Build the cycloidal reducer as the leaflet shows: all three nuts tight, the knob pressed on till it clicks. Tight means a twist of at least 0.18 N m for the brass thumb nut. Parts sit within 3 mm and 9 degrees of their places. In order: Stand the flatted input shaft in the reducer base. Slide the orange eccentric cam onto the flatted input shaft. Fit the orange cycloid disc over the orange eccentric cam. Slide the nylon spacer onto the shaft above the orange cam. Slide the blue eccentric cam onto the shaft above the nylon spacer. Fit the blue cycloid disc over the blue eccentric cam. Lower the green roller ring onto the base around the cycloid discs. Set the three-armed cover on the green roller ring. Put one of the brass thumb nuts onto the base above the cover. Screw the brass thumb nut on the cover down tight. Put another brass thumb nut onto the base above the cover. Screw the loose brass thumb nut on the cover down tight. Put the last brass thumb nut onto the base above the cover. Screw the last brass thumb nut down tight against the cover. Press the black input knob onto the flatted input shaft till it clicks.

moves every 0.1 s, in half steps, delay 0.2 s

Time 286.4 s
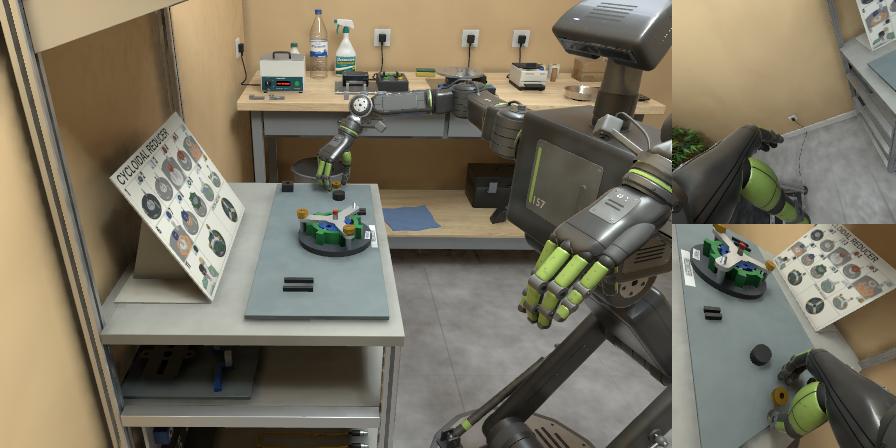C527 R501647595500600500423500437042t515518624i524576625m506575625r490540566l479539560e591590605 L570590377500600500594500534096t515512623i521394624m504394625r487393622l472396602e646579344

R502498501t500505500i500495500m500496500
Rt500504500i500495500m500496500
Rt500504500i500495500m500496500
Rt500504500i500495500m500496500
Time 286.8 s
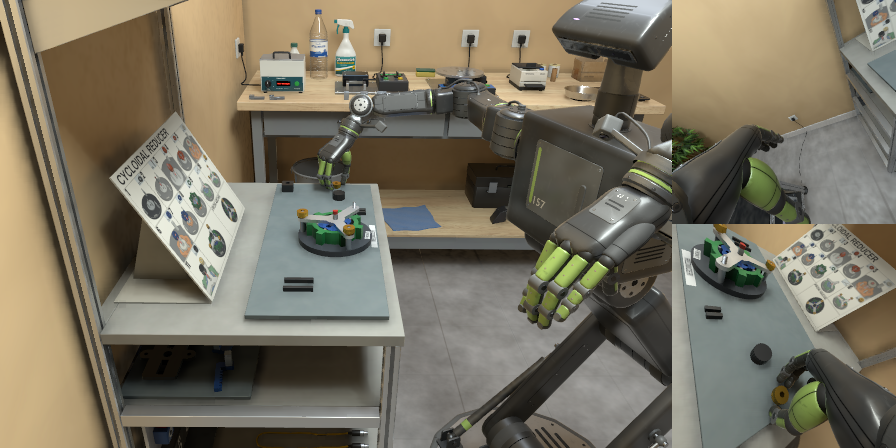C527 R501647596500600500423500437031t515524624i524570625m506570625r490540566l479539560e591590605 L570590377500600500594500534096t515512623i521394624m504394625r487393622l472396602e646579344

Rt500504500i500495500m500496500
Rt500504500i500495500m500496500
Rt500499500i500494500m500496500
Ri500499500m500495501
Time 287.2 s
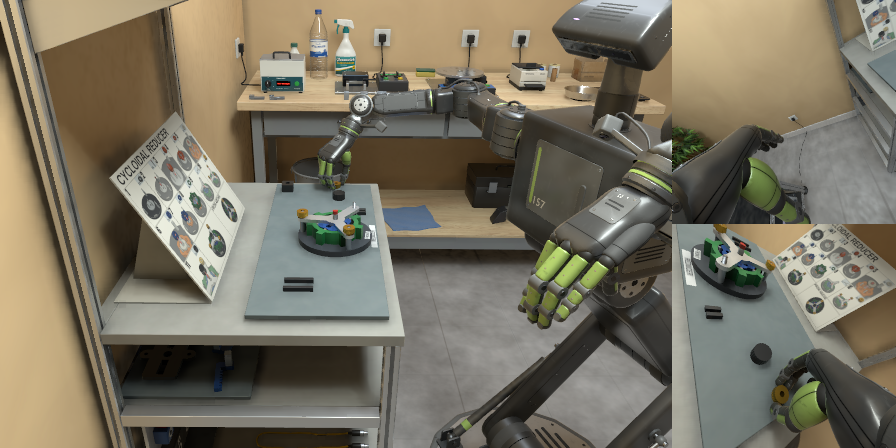C527 R501647596500600500423500437022t515528625i524564626m506565625r490540566l479539560e591590605 L570590377500600500594500534096t515512623i521394624m504394625r487393622l472396602e646578344

Rt500504499i500497499m500499500
Rt501511498i499496499m500499499r500500498l500500499
Rt501516496i499494498m500497497r500500497l501500497
Rt501512497m500497498r500500497
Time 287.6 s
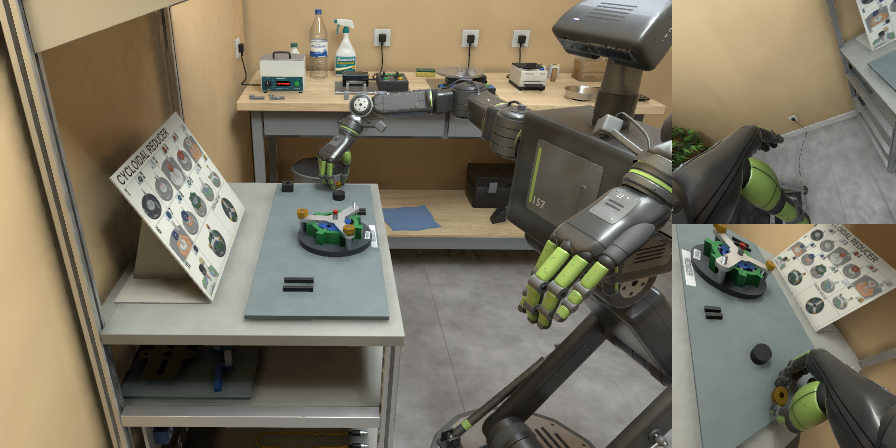C527 R501647596500600500423500437020t515527624i524562626m506563625r490540566l479539560e591590605 L570590377500600500594500534096t515512623i521394624m504394625r487393622l472396602e646579344

Rr500500497l501500497
Rt501509498r500500497
Rr500500497l500500497
hold
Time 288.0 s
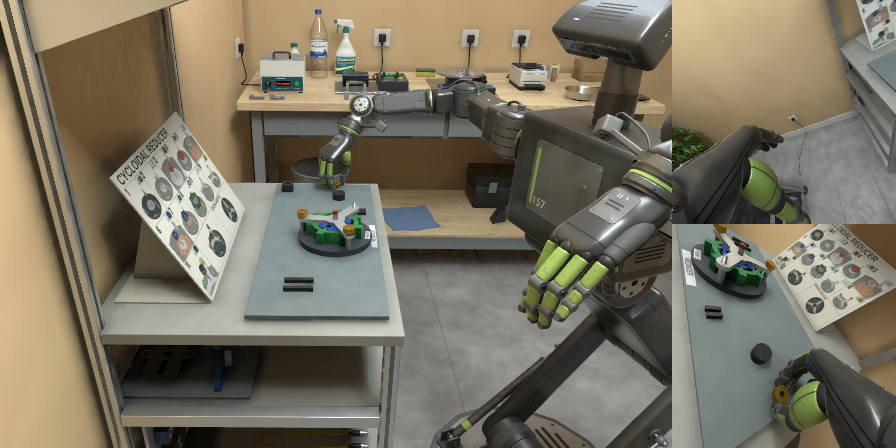C527 R501647596500600500423500437019t515529624i524563626m507563625r490540562l479539556e591590605 L570590377500600500594500534096t515512623i521394624m504394625r487393622l472396602e646579344

Rr500500497l500501498
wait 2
R500490496500496500500r499501498l500501498
R501482489500494500500
R504470471500486500500
